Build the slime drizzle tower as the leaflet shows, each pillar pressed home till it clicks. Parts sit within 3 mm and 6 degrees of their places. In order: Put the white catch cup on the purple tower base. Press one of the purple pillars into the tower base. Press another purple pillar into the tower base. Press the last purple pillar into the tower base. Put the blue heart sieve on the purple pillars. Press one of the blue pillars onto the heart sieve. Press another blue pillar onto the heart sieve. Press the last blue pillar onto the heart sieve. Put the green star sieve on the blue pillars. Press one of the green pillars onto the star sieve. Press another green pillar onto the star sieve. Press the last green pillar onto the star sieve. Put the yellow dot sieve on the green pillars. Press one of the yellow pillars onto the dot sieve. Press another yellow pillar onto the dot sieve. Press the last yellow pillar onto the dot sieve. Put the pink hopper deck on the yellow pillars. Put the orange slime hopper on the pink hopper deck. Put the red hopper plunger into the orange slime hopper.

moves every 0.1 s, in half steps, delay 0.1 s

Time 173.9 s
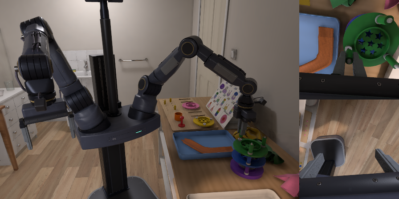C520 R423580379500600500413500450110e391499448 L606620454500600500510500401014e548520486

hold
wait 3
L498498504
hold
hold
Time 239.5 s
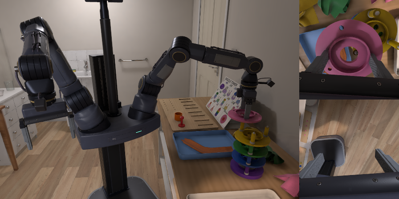C520 R423580379500600500413500450110e391499448 L610597452500600501472501404084e535525468

L511510432498512499500e526540479
L506508465
hold
L499498502
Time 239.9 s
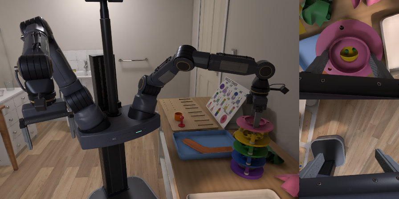C520 R423580379500600500413500450110e391499448 L612599440500600500466501406084e538530465

hold
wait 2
L501498503
hold
L500498504
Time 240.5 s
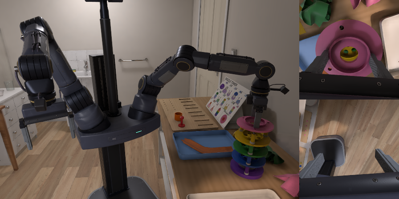C520 R423580379500600500413500450110e391499448 L612599440501600500466500406084e538530465

hold
hold
hold
L498502504
L498508504
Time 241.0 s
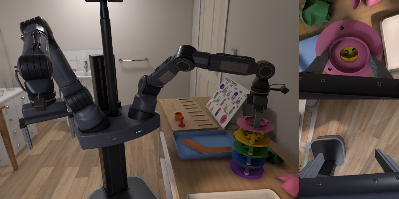C520 R423580379500600500413500450110e391499448 L612599440500600500466500406084e538530465

L498512504
L498512504
hold
hold
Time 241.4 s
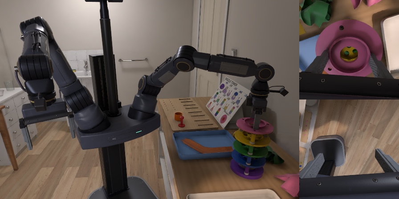C520 R423580379500600500413500450110e391499448 L612602441500600500466500406084e538531465

hold
L497502501
L499506502
L498510504
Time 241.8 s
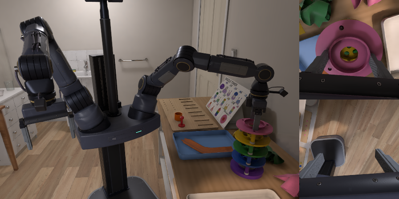C520 R423580379500600500413500450110e391499448 L612603441500600500466500406084e538531465

L498510504
hold
L498508504
L498504504
L498500504500500500514
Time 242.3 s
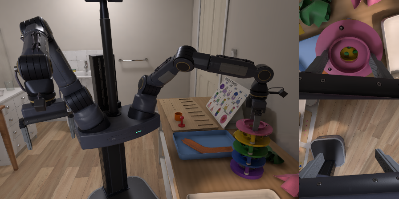C520 R423580379500600500413500450110e391499447 L612603441501600500466500406084e538531465

hold
hold
hold
hold
L499498502
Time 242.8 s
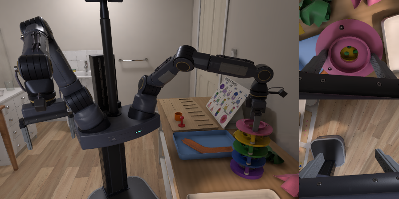C520 R423580379500600500413500450110e391499448 L612603441501600500466500406098e538531465

L499494502
L496470507
L492444516
L480442546500496500500
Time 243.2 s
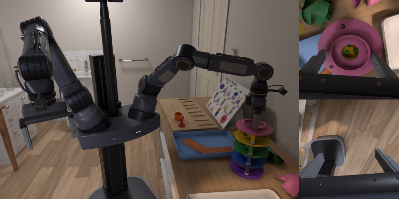C520 R423580379500600500413500450110e391499448 L611597442501600500466500406098e537528467

L464458576500492500497e461446525
L455478596500490500507e451444527
L450492600502490501505e453446532
L449502602502492501500e460450536
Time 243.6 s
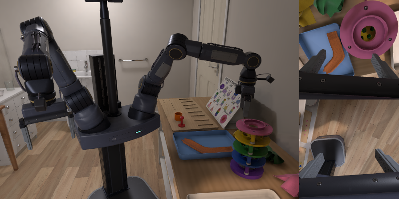C520 R422580379500600500413500450110e391499448 L603592460501600499472500404095e527516473

L451510603502492501500e463456538
L449516602502490501500e468462538
L451522599502490501497e473468536
L450528600500490500500e480472537
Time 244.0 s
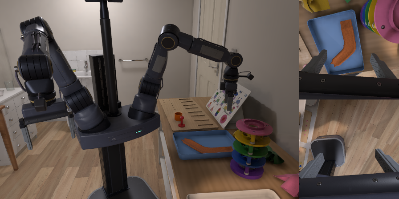C520 R423580379500600500413500450110e391499447 L593595481500600500478500402090e520507482

L453534599500492500500e487476536
L453538599500490500500e493480537
L454538598502490501497e500484536
L455540596502490501507e505486536
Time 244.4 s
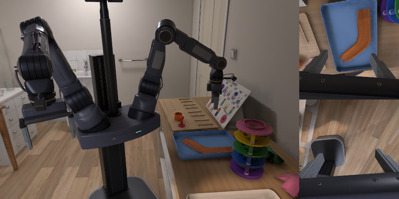C520 R423580379500600500413500450110e391499447 L583603501500600500485500401087e518502490

L455540596502492501500e510488538
L452540597500492500500e514488543
L452538597500490500496
L452538597500490500500
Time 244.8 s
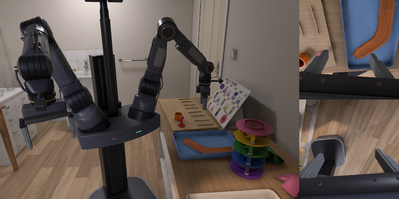C520 R423580379500600500413500450110e391499447 L574611521500600499492499400087e521499500

L452536597502490501495
L450538596502490501505
L455538591502492501500
L462532577500494500500
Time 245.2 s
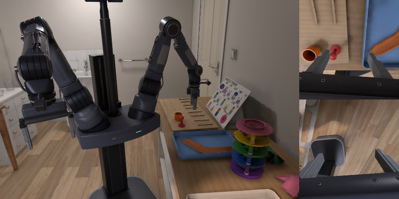C520 R423580379500600500413500450110e391499447 L564620541500600500498500400082e527498515

L469526563500494500500
L474522556503494499496
L475520555503494499500
L474520552500494500500
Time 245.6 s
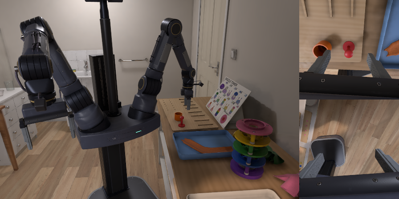C520 R423580379500600500413500450110e391499447 L558625554500600500502500400078e529499528

L474522552500494500500e539518506
L473524554500494500500e554526495
L472530560500494500500e567536500
L467536571500492500503e578548514
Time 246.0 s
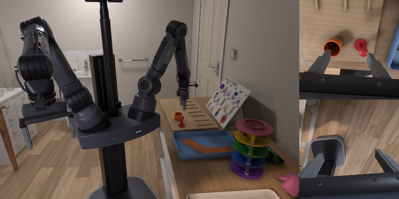C520 R423580379500600500413500450110e391499447 L553629563500600500506500400078e536502528

L471546564e577554529
L482552540500496500500e563550536
L488544519
L495522506503500499496
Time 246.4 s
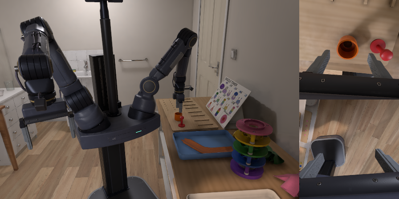C520 R423580379500600500413500450110e391499447 L549640574500600499510499401081e553514535

L499504502503500499500
hold
L500498500500500500506
hold
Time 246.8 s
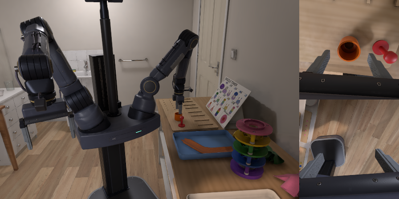C520 R423580379500600500413500450110e391499447 L549641574500600500510500401077e553515535

L497498501
hold
hold
hold
L499524502
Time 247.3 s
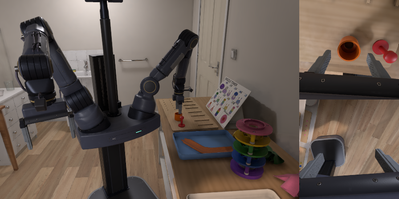C520 R423580379500600500413500450110e391499447 L548641574500600500510500401077e553515535

L499546502
L499556502
L500546500
L498526499
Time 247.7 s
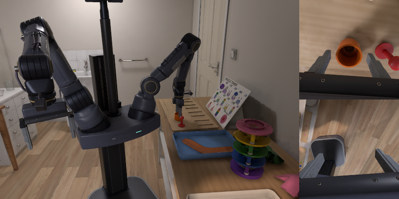C520 R423580379500600500413500450110e391499447 L549650574500600500510500401077e560523541

hold
hold
L497498501500500500460
L497500501500500500460
L499500502500500500460
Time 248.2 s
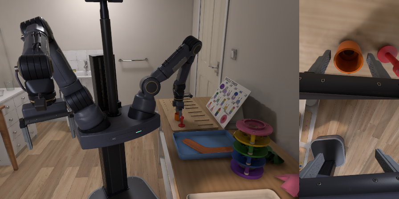C520 R423580379500600500413500450110e391499447 L548652574500600500510500401077e560523541

hold
L500498500500500500460
L498500499498500499490
L497494501498500499490
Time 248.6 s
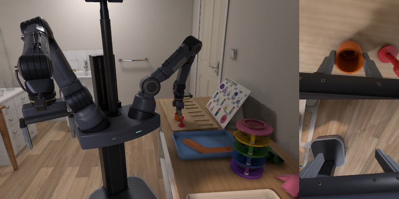C520 R423580379500600500413500450110e391499447 L549652574500600500510500401055e560523541

L499470502500500500490
L501440498
L508414484
L514404467
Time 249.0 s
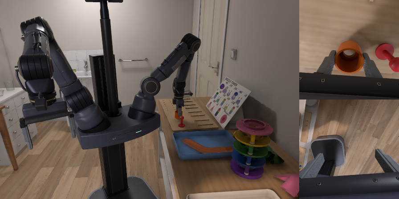C520 R423580379500600500413500450110e391499447 L549644574500600500510500400055e552514535

L519418453e404424459
L519440447e402438487
L523452449e396450516
L524460447e397462545
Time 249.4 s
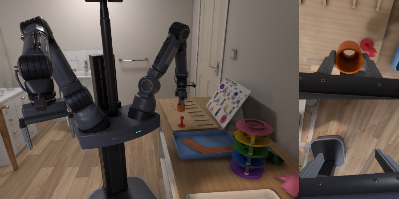C520 R423580379500600500413500450110e391499447 L553628564500600500510500400055e531500532

L521468448e409478567
L523470449e429490563
L532464440e446498545
L544460419e471500526
